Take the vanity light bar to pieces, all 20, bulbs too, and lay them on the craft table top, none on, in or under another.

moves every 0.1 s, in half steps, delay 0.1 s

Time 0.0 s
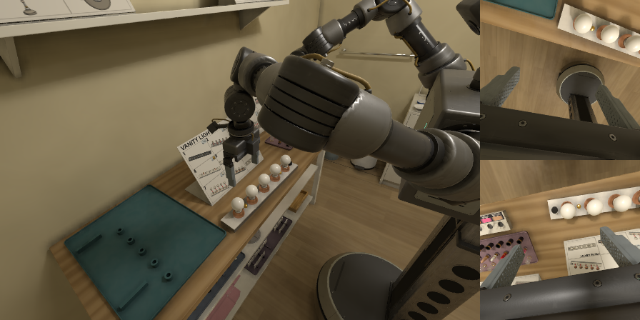C536 R553603467500600500442500419110e618508464 L497605374500600500558500582110e520530318

hold
B505500500
B516500500
B532500500
B545500500
B554500500
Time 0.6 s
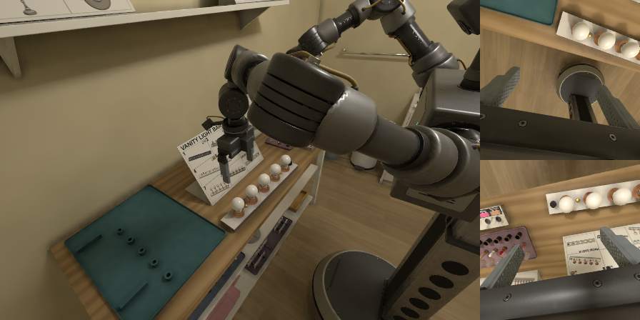C536 R547602472499600500442500419110e612508468 L491604379499600501558500582110e515530322

B557500500
B554500500
B546500500
B534500500
B518500500
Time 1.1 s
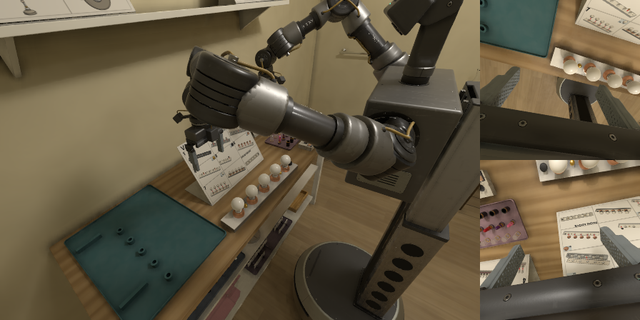C536 R523603489500600500442500419110e590508484 L467605396500600500558500582110e492530338

hold
hold
hold
hold
hold
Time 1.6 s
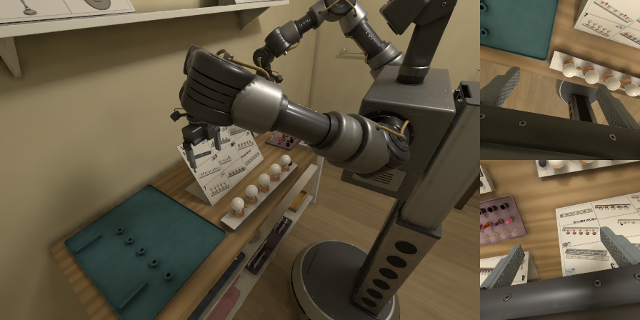C536 R522602490500600500442500419110e586508486 L466604396500600500558500582110e489530341

hold
hold
hold
R508502499498504498500
R512506499496510496500
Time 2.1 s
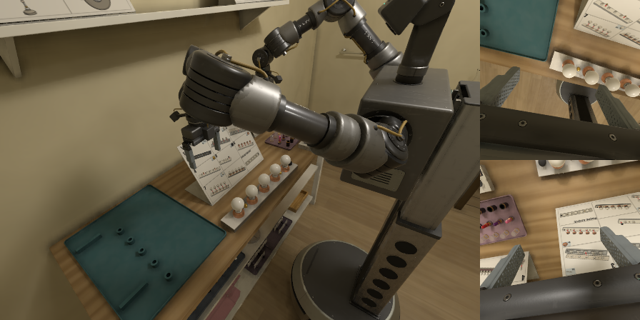C536 R521603490500600500442500419110e586508486 L465605397500600500558500582110e489530341

R518514495495518492500
R525520492491524489496
R529522488489528489500
R531520488489530489495
R533518488487532489500
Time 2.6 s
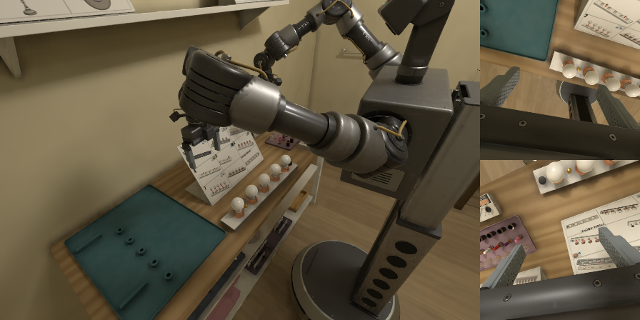C536 R527607488507599492427500431104e586510491 L465605397500600500558500582110e489531341

R533522488485532489500
R529524488485532489500e510526557
R529526488485532489497e512534563
R529522486485530491507
R529520484484530493500e523536568
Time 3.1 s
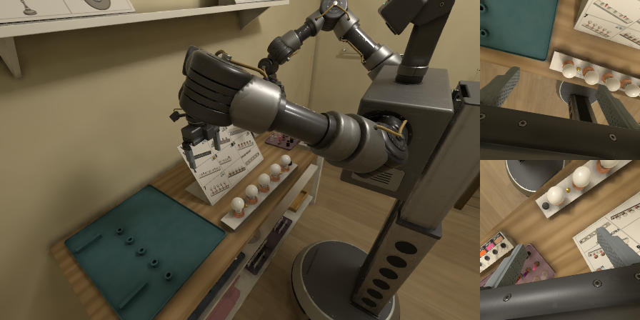C536 R535613485512597477411500454101e589515504 L465605397500600500558500582110e489530341

R529520482484530495500
R529522484482532495497e529546572
R527522486482532495507
R527522488482530497505
R527520488482530497500
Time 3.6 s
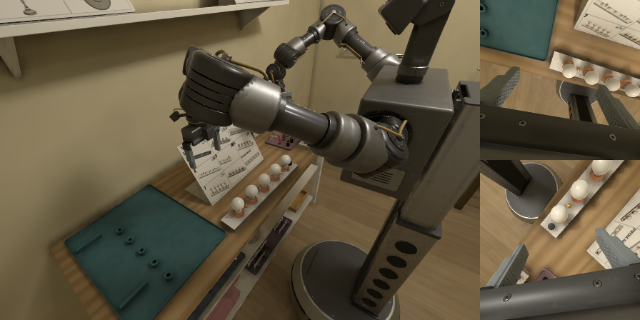C536 R542618481508592461402500481098e595525521 L465605397500600500558500582110e489530341

R527518488482532499506
R525518490484532499500
R525520490482532501500
R523518490482530501500
R525518490482532503497
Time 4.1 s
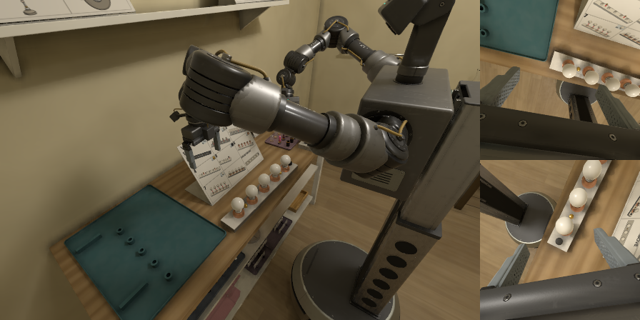C536 R548623478495584447400500508094e606536535 L465605397500600500558500582110e488530341

R525518490484532503500
R525520488484532505500
R525520490484530505500
R525520492483530507497
R522518494483530507507
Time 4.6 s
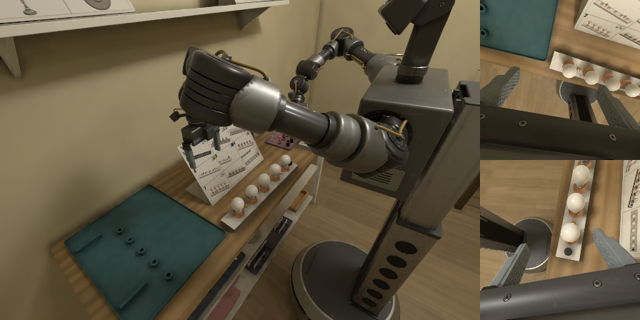C536 R554628475477575439406500535088e620548545 L465605397500600500558500582110e488530341

R524516494483532507500
R524518494483532509500
R523522492485530511496
R517528489485530511500
R511530489487530509493e536556508
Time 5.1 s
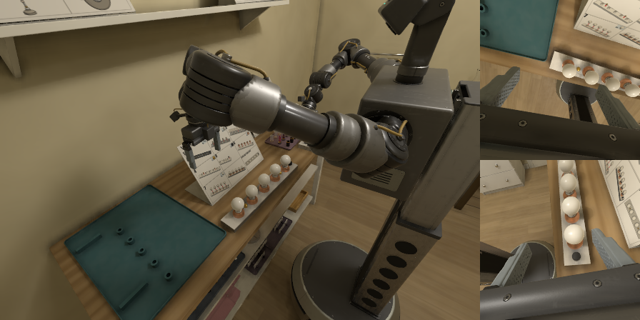C536 R560633473454564439420499559088e636562552 L465605397500600500558500582110e488530341

R503536490487532511500
R495538492487532513497
R492542493487532513500
R493542491489532513497
R493544491491532513500
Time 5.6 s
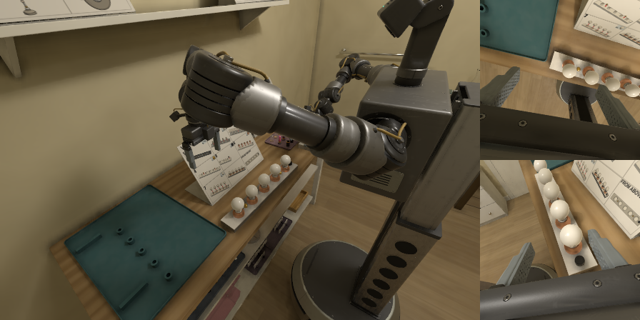C536 R559643471432552448439500579075e643580553 L465605397500600500558500582110e489531341

R492542493491532515500e515602483
R492542495491530515500
R494536498493528516497
R496530498495522512500
R498520500497516508500
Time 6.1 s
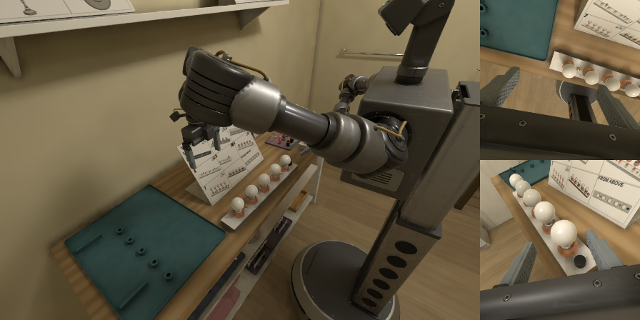C536 R558653470415540465462501592072e647605548 L465605397500600500558500582110e489531341

R498510500
hold
hold
hold
R496502498
R490504493500500500503
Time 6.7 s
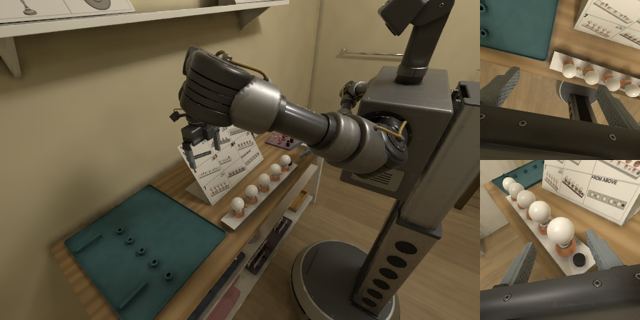C536 R558655470413538468466500594072e648612546 L465605397500600500558500582110e489531341

R481510491
R473514490
R469518488500500500495
R467518488500500500494
R467520488
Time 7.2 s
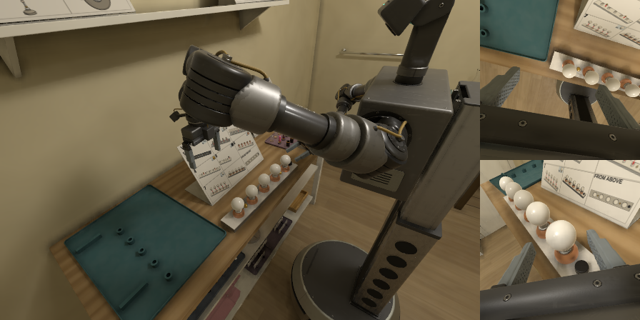C536 R552658467413538468466500594069e642615544 L465605397500600500558500582110e489531341

R467520488
R469520486
R469518484e463514485
R475514488
R484510495
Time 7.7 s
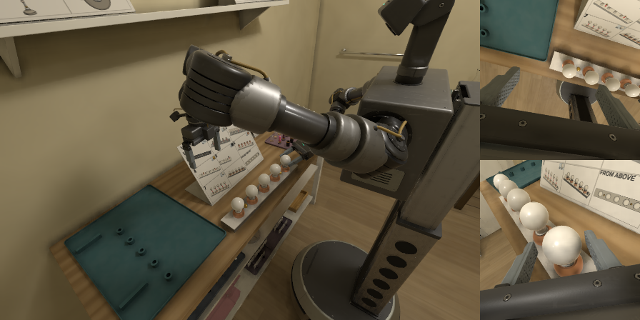C536 R543663464413537468466500594069e633620541 L465605397500600500558500582110e489531341

R494504500
R498502500
hold
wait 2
R500498500500500500496
hold
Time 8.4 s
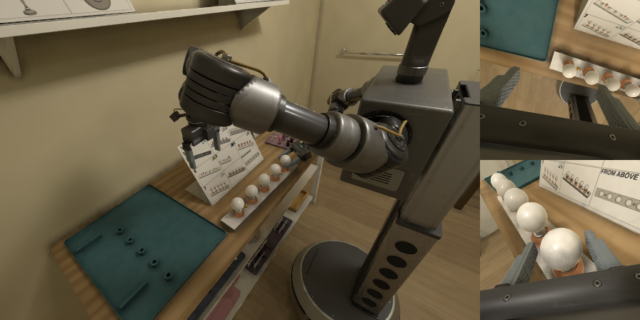C536 R542664463413538468466500594069e631620540 L465605397500600500558500582110e489531341

hold
R502500500500500500496
R502500500500500500496
R500500500500500500496
R500500500500500500496
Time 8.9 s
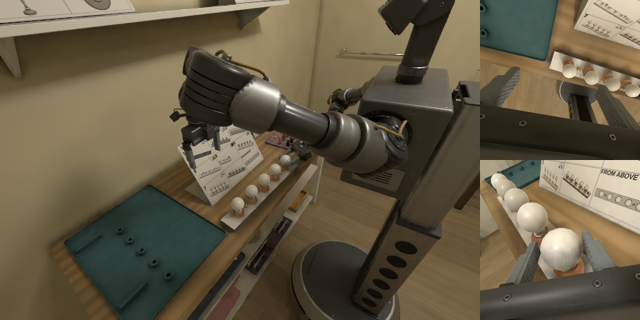C536 R542664463413538468466500594061e631620540 L465605397500600500558500582110e489531341

R500500500500500500496
R500500500500500500496
R500500500500500500496
R500500500500500500496
R500500500500500500496
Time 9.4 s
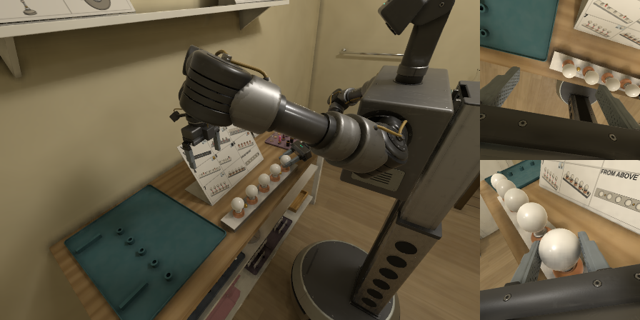C536 R542664463413538468466500594052e631620540 L465605397500600500558500582110e489531341

hold
R500500500500500500496
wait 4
R500498500
R500496500
R500494500
R500492500
hold
R500492502
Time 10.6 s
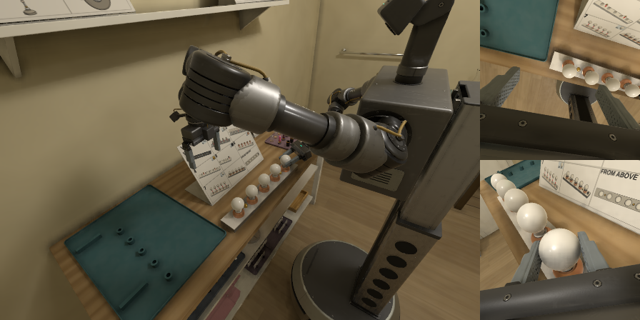C536 R542664464413538468466501594051e631620540 L465605397500600500558500582110e489531341

hold
hold
R500492500
hold
R502496500
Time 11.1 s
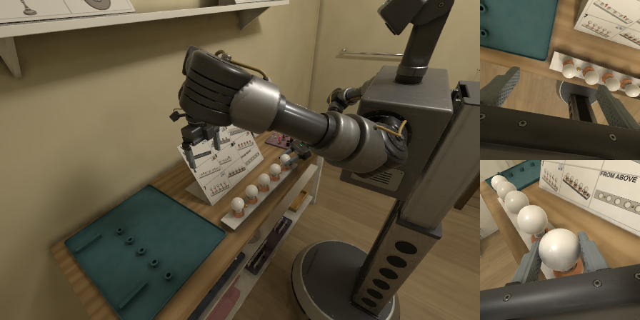C536 R541663464413538468466501594051e630619541 L465605397500600500558500582110e489530341

R502498500
hold
R500496500
hold
hold
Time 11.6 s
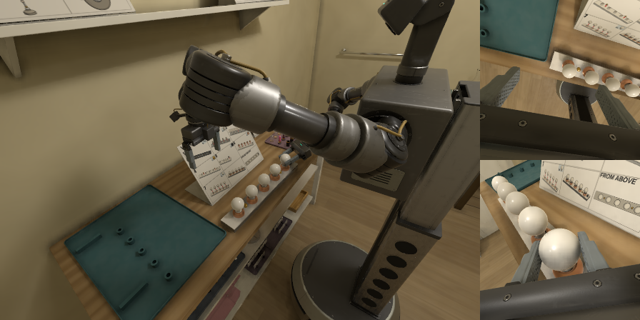C536 R541662464413538468466500594051e631619541 L465605397500600500558500582110e489531341

hold
R502500500
R502502500
R502504500
R502504498
R502504498
R502506500
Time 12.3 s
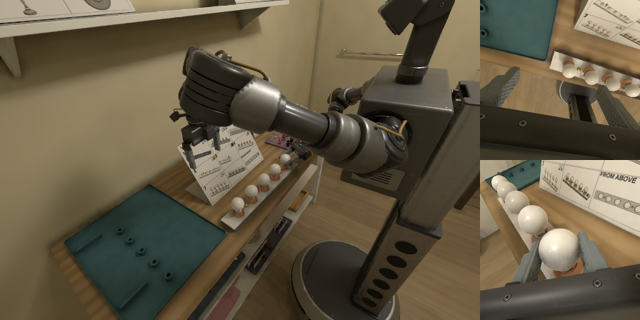C536 R542663464413538468466500594051e631619541 L465605397500600500558500582110e489531341

R500506500
R500506498
R500506498
hold
R500506500
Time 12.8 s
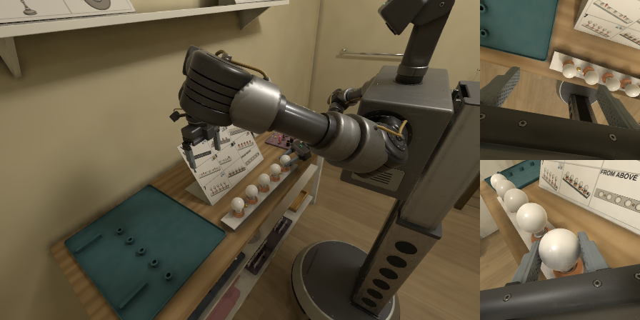C536 R541664464413537468466500594051e631620540 L465605397500600500558500582110e489530341

hold
R500506500502500500500
hold
hold
R500506500500498498500
R500506500500494498500
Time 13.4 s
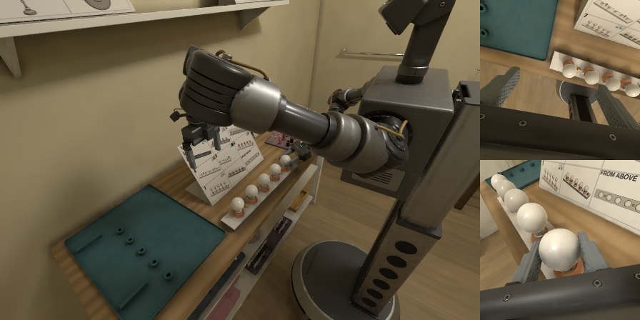C536 R542664464413537468466500594051e631621540 L465605397500600500558500582110e489531341

R500504498502490500500e489478509
R500502496502486500500
R500502496502482500500
R502502496502478498500
R502500496500478500500
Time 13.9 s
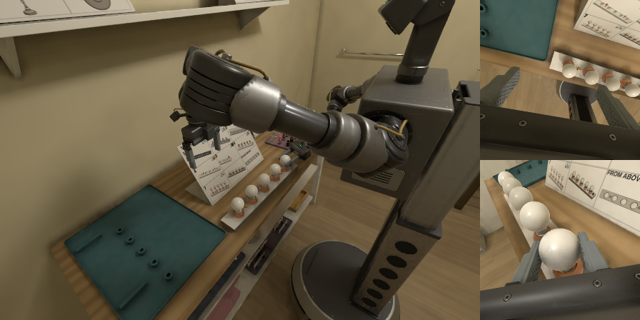C536 R542664463415537461458500591051e629616542 L465605397500600500558500582110e488530341

R502500496500478500500
R502500496502480500500
R502502496502480500500
R504502496502480500500
R504502496500478500500
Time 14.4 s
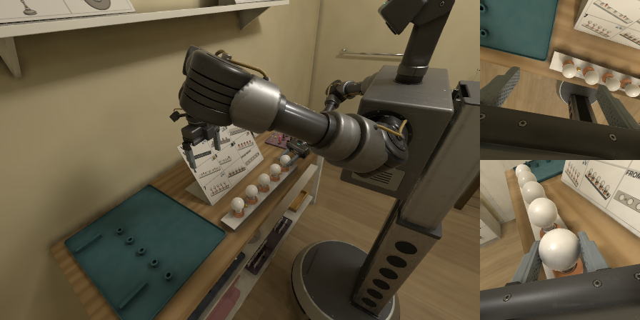C536 R542664463423537447443500582051e628609545 L465605397500600500558500582110e488530341

R502500496500480500500
R502500496502482498500
R502500496502486498500
R502500498500490500500
R502500498
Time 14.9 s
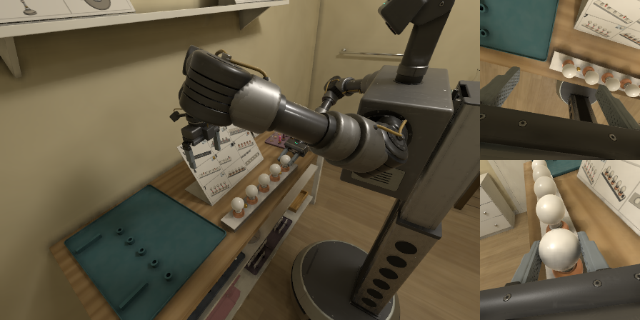C536 R542664462433538436431500573051e625604546 L465605397500600500558500582110e488530341

hold
hold
R502500498500496500500
R502500498500490500500
R502498496500484498500
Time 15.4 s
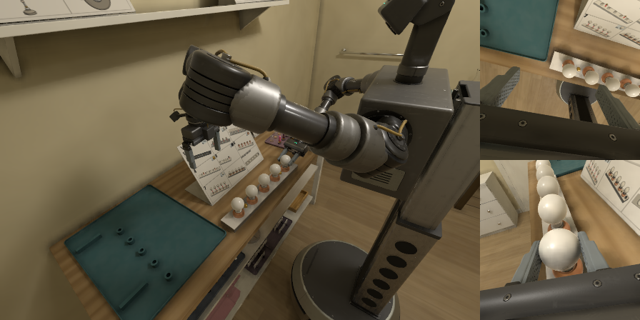C536 R543664462435537434429499570051e625604546 L465605397500600500558500582110e488530341

R502498496500478498500
R502498496500476500500
R502498496500474500500
R502498496500474500500
R502498496500474500500e466478496
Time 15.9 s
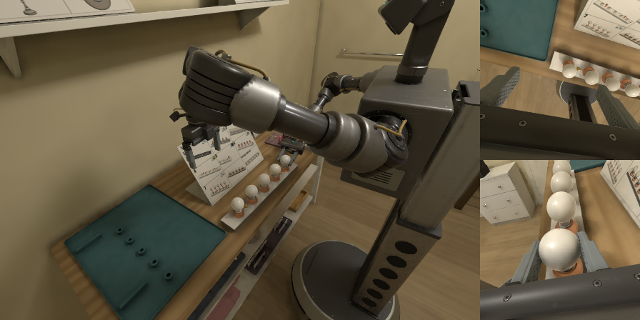C536 R543664461449538423416500555051e621600546 L465605397500600500558500582110e488530341

R502498496500472500500
R504496496500474502500
R504496496500474502500
R504496498500474500500
R504498498500474500500
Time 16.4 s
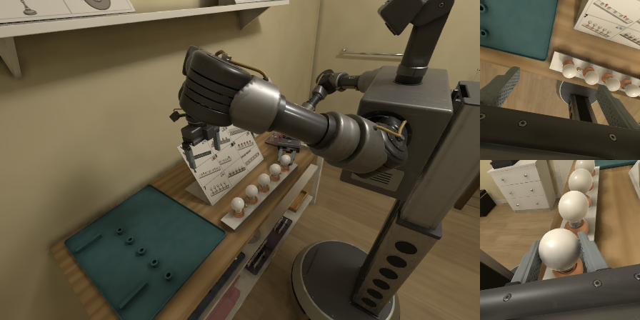C536 R544664461468537413406500534051e613595544 L465605397500600500558500582110e489531341

R504498498500476500500
R504498498500482500500
R502498498500488500500
hold
hold
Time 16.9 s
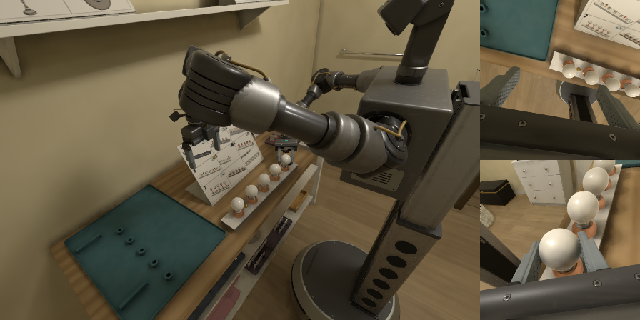C536 R545663461483538409402500518051e605592542 L465605397500600500558500582110e489531341

hold
R500502500
R500504500500498500500
R500504500500496500500
R500502498500494500500
R500502500500488500500
